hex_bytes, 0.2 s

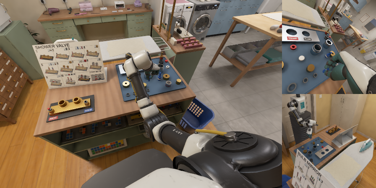R 54 503 553, 0 100 0, 56 0 83, 2, tips 15 39 125, 24 56 125, 6 57 127, -10 43 56, -22 41 51. Base. Head -25 50. Camera 643, 0 77 63, 100 0 0

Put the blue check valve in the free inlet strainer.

800800800800800800FFF8008008008008008008008008008008008008008008007F37F2843800800
